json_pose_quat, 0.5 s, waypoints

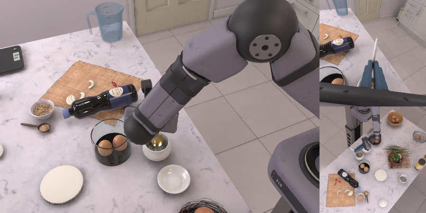R 288 -377 154, -42 -62 -66, -83 55 0, 6. Camera 520 163 809, -27 -63 -73, -92 40 0
{"arm": {"position": [0.288, -0.377, 0.154], "rotation": [0.363, 0.431, -0.803, 0.194], "gripper": 0.006}}

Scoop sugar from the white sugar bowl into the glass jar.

{"arm": {"position": [0.291, -0.372, 0.126], "rotation": [0.454, 0.406, -0.755, 0.243], "gripper": 0.000}}
